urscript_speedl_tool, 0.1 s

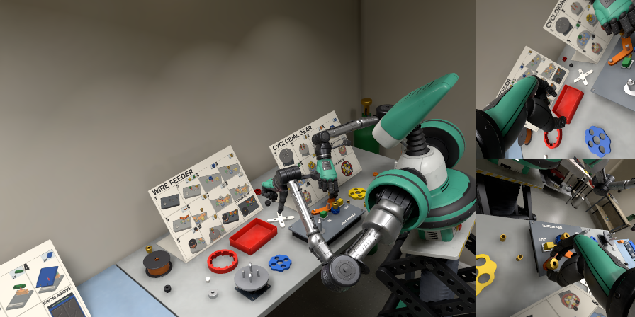R 244 1091 1647, 0 100 0, 5 0 -100, 28, tips 15 26 124, 24 69 126, 6 68 126, -10 40 66, -22 39 60. L 19 963 1413, -16 98 6, 25 10 -96, 33, tips 15 -14 124, 15 -79 126, 7 -44 74, -10 -41 66, -21 -39 59. Base. Camera 1169, -6 48 88, 99 12 0

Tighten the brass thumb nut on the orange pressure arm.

speedl(in_tool([0.003, -0.003, 0.000, 0.01, -0.02, -2.24]), a=5) # right
rq_move(203) # right
set_thumb([-0.001, 0.026, 0.000]) # right
set_index([0.000, -0.030, 0.000]) # right
set_middle([0.000, -0.030, 0.000]) # right
set_ring([0.000, 0.000, 0.000]) # right
set_little([0.000, 0.000, 0.000]) # right
speedl(in_tool([0.000, 0.000, 0.000, 0.00, 0.00, 0.00]), a=5) # left
rq_move(167) # left
set_thumb([0.000, 0.000, 0.000]) # left
set_index([0.000, 0.000, 0.000]) # left
set_middle([0.000, 0.000, 0.000]) # left
set_ring([0.000, 0.000, 0.000]) # left
set_little([0.000, 0.000, 0.000]) # left
set_base([0.000, 0.000, 0.00])
